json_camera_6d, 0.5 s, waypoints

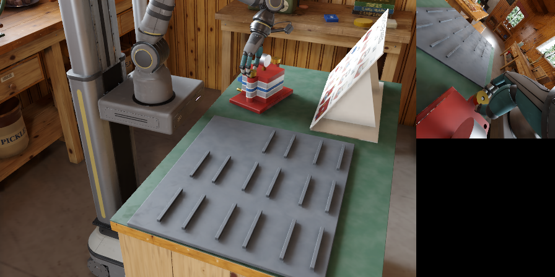R 137 -211 1293, 0 84 55, -64 42 -64, 22, tips 10 22 104, 15 58 106, 3 56 105. Base. Camera 657, -1 -84 -55
{"arm": {"position": [0.137, -0.211, 1.293], "rotation": [0.770, 0.346, -0.536, -0.638, 0.423, -0.643], "gripper": 0.022, "thumb": [0.010, 0.022, 0.104], "index": [0.015, 0.058, 0.106], "middle": [0.003, 0.056, 0.105]}, "base": [0.000, 0.000, 0.000]}

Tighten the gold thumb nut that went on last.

{"arm": {"position": [0.137, -0.212, 1.294], "rotation": [0.738, 0.366, -0.566, -0.675, 0.406, -0.617], "gripper": 0.002, "thumb": [0.024, 0.052, 0.092], "index": [0.017, 0.031, 0.097], "middle": [0.003, 0.045, 0.102]}, "base": [0.000, 0.000, 0.000]}
